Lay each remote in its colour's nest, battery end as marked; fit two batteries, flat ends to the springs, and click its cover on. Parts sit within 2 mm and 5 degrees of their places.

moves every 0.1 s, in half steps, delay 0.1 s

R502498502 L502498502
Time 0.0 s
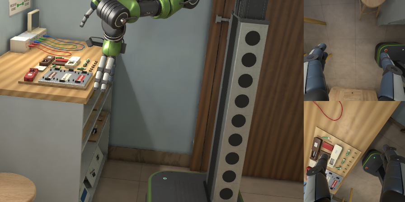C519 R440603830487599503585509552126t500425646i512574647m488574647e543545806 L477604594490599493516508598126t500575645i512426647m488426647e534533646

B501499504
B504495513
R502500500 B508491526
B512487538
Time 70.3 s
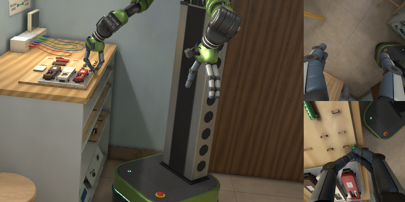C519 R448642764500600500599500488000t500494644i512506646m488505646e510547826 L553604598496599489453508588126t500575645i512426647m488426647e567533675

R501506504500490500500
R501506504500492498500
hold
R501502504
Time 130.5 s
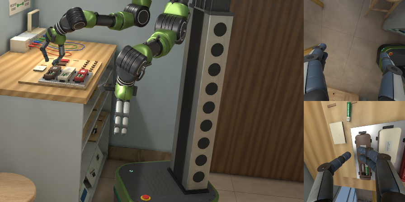C519 R402630748481598509597520489016t500483645i512516647m488517647e495580797 L489638593492599491486508599126t500575645i512426647m488426647e528568660

R488506613483520483500
R487512603488520474500
R490520587493516470500
R493528558495510479500
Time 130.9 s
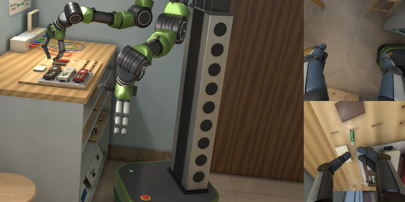C519 R399633767496600501597504476016t500483645i512516647m488516646e495581803 L489638593492599491486508599126t500575645i512426647m488426647e528568660

R499532532498506488500
R502524512
R501512506
R500502502500500500500
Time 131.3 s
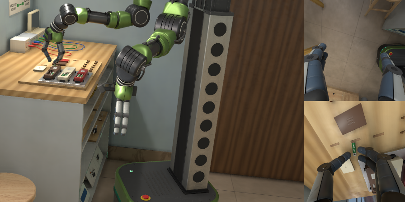C519 R399637769500600500596500474016t500483645i512516647m488516646e494581803 L489638593492599491486508599126t500575645i512426647m488426647e528568660

hold
hold
R502498502
R502488502e498490500 L502488502e498488498
R502472502e498472500 L502470502e498472498
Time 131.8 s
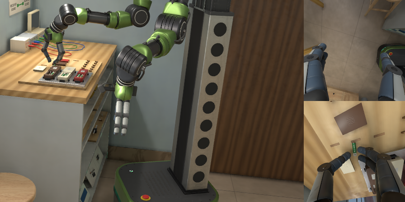C519 R399636769500600500596500474016t500483645i512516647m488516646e494580803 L489638593493599491486508599126t500575645i512426647m488426647e528568660

R502454502e498456500 L502452502e498456498
R502444502e498448500 L502442502e498448500
R502444502e498448500 L502444502e498446498
R502456502e498450500 L502454502e498448498
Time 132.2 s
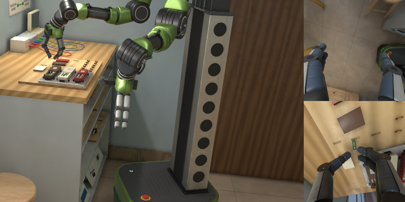C519 R399628769500600500596500474016t500483645i512516647m488516646e494572803 L489629593492599490486508599126t500575645i512426647m488426647e528560660

R502474502e498466500 L502472502e498466498
hold
hold
hold
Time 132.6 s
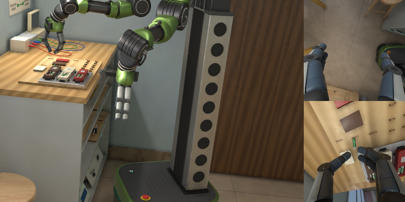C519 R399625769500600500597500474016t500483645i512516647m488516646e494568803 L489626593492599490486508599126t500575645i512426647m488426647e528555660

R500526502
R499554504
R501568504
R501560504
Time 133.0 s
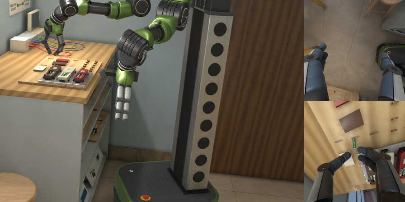C519 R399632770500600500596500474016t500483645i512516647m488516646e493568803 L489626593492599491486508599126t500575645i512426647m488426647e528555660

R502538502
R502518502
hold
hold
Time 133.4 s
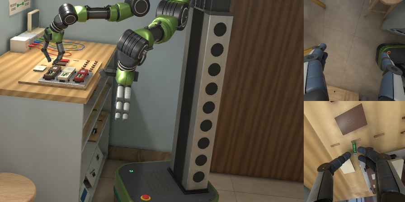C519 R399637770500600500596500474016t500483645i512516647m488516646e493568803 L489626593492599491486508599126t500575645i512426647m488426647e528555660

hold
R502494502 L501494504
R502480502e498482500 L501480504e498480500
R502462502e498462500 L502462502e498462498
R500448502e498448500 L502446502e498448498
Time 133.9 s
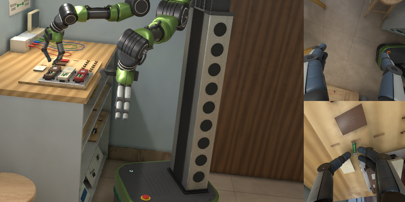C519 R399635770500600500596500474016t500483645i512516647m488516646e493565803 L489624593493599490486508599126t500575645i512426647m488426647e528553660

R502446502e498448500 L502446502e498446498
R502454502e496452499 L501454504e498450498
R502472502e496468499 L502470502e498466498
L500486502
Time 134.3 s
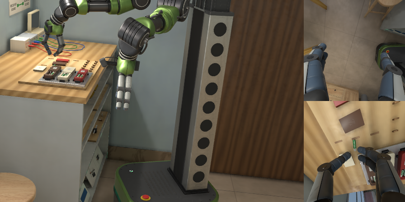C519 R399626770500600500596500474016t500483645i512516647m488516646e493557803 L489615593492599491486508599126t500575645i512426647m488426647e528544660

hold
hold
L502496502
hold
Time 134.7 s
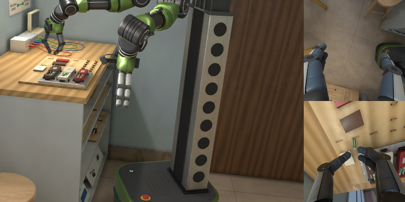C519 R399626770500600500596500474016t500483645i512516647m488516646e493557803 L489615593493599491486508599126t500575645i512426647m488426647e528544660

hold
R502518502
R502544502498500500500
R502560502
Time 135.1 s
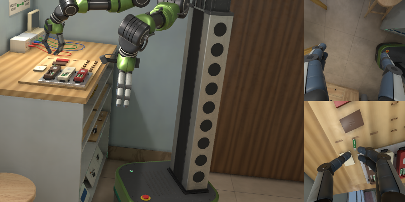C519 R399630770500600500596500474016t500483645i512516647m488516646e492557803 L489615593492599491486508599126t500575645i512426647m488426647e528544660

R502556502
R502538502
hold
hold
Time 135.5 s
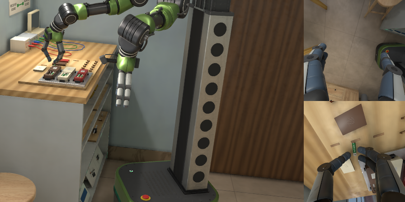C519 R399637770500600500596500474016t500483645i512516647m488516646e491556802 L489615593493599490486508599126t500575645i512426647m488426647e528544660

hold
R502482502
R502466502
R500454502
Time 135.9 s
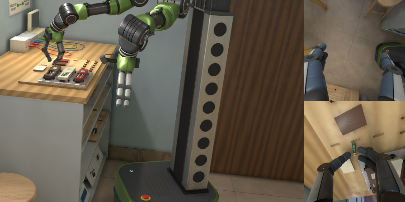C519 R399635770500600499596500474016t500483645i512516647m488516646e491556802 L489615593492599491486508599126t500575645i512426647m488426647e528544660

R502452502
R502466502
hold
hold
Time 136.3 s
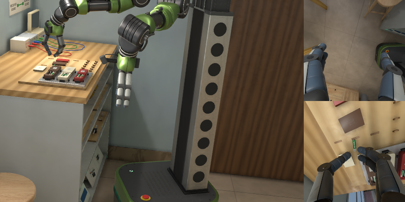C519 R399628770500600499596500474016t500483645i512516647m488516646e493557803 L489615593492599491486508599126t500575645i512426647m488426647e528544660

hold
B500501500
B504509499
B511522498
R501498496 B516532497
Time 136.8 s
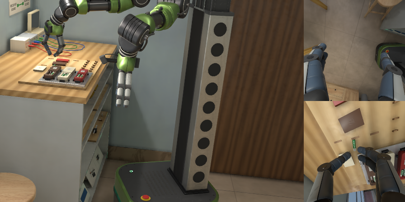C519 R399628767500600499596500473016t500483645i512516647m488516646e492557798 L488614590492599490486509599126t500575645i512426647m488426647e527544655

B517534498
B513527499
B507513499
hold
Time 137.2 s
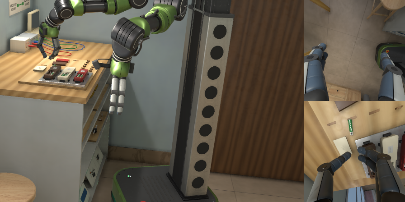C519 R396628752500600500596500473016t500483645i512516647m488516646e490557786 L484617574493599492486507599126t500575645i512426647m488426647e524544643

hold
hold
hold
hold
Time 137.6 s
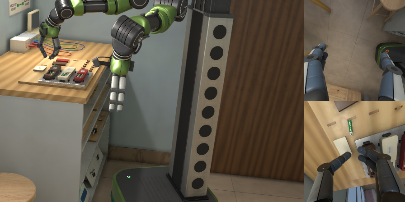C519 R397628757500600499596499473016t500483645i512516647m488516646e490557787 L485613579492599490487509599126t500575645i512426647m488426647e524544644

hold
hold
hold
hold
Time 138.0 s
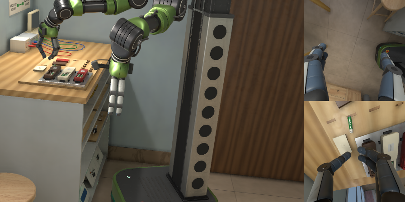C519 R396628753500600500596500473016t500483645i512516647m488516646e490557787 L485616576493599491486508599126t500575645i512426647m488426647e524544644

hold
hold
hold
R506500525
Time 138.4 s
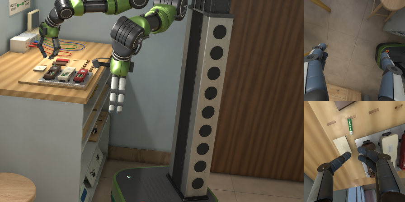C519 R397628755500600499596500473016t500483645i512516647m488516646e490557787 L485615577492599490487508599126t500575645i512426647m488426647e524544644

R511502555
R515516580500498500500
R515532581
R510544560
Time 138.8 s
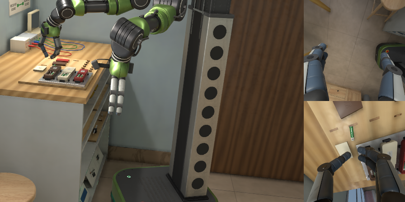C519 R398631765500600499596500474016t500483645i512516647m488516646e495558791 L485615577492599491486508599126t500575645i512426647m488426647e524544644

R507546532
R502532511502500500500
hold
hold
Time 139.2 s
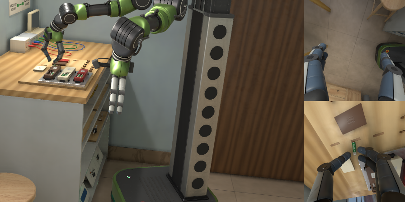C519 R399637769501600500597499474016t500483645i512516647m488516646e495558792 L485615577492599491487508599126t500575645i512426647m488426647e524544644

hold
hold
R501480504
R500460502
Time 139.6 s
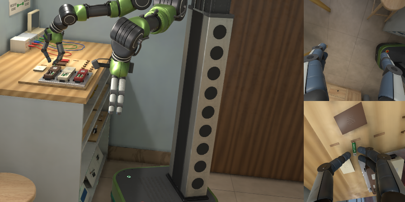C519 R399637769500600500597500474016t500483645i512516647m488516646e495558792 L485615577492599491487508599126t500575645i512426647m488426647e524544644

R500434502
R502422500
R502426502
R502444502
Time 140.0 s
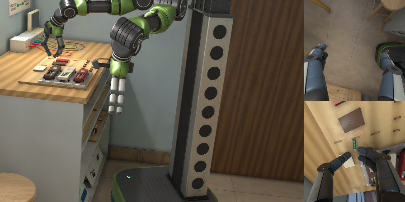C519 R399624769500600500596500474016t500483645i512516647m488516646e497558792 L485615577492599491487508599126t500575645i512426647m488426647e524544644

R502468502
hold
hold
hold
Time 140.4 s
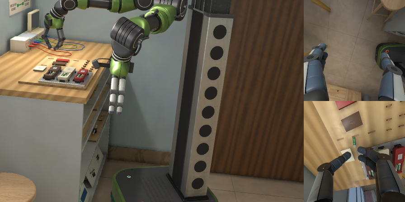C519 R399620769500600500596500474016t500483645i512516647m488516646e498558792 L485615577492599491487508599126t500575645i512426647m488426647e524544644

hold
R502510502e498510500 L502508502e498510500
R501526504e498528500 L502524502e498526500
R501544504e498544500 L502542502e498542500
R502552502e498550500 L502550502e498550500
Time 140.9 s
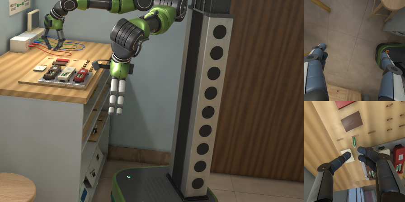C519 R399624769500600500596500474016t500483645i512516647m488516646e498562792 L485619577492599491486508599126t500575645i512426647m488426647e524548644

R500548502e498552500 L502546502e500552500
R500534502e498540500 L502534502e500540500
R502516502
hold
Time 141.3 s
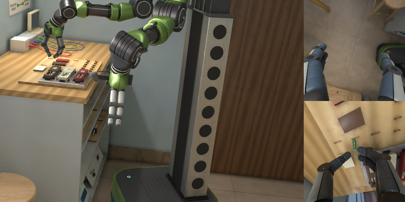C519 R399631769500600500597500474016t500483645i512516647m488516646e498570792 L485626577492599491486508599126t500575645i512426647m488426647e524556644

hold
hold
hold
hold
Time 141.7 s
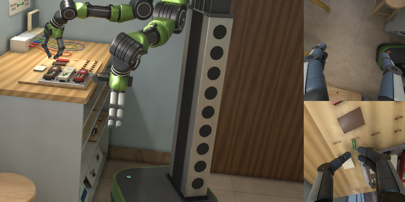C519 R399631769500600500596500474016t500483645i512516647m488516646e498570792 L485626577492599491487508599126t500575645i512426647m488426647e524555644

R500508502
R501516504
R501528504
R501532504
R502526502498500502500
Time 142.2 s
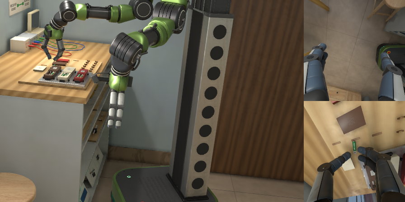C519 R399635770501600500597500474016t500483645i512516647m488516646e497570792 L485626577492599491487508599126t500575645i512426647m488426647e524555644

hold
hold
hold
hold
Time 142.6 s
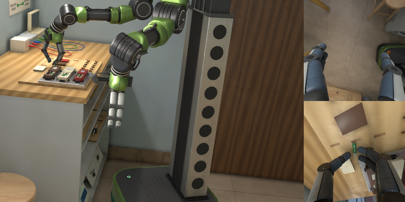C519 R399637770500600499597500474016t500483645i512516647m488516646e497570793 L485626577492599491487508599126t500575645i512426647m488426647e524555644

R500486502
R500472502
R502452502
R502438502
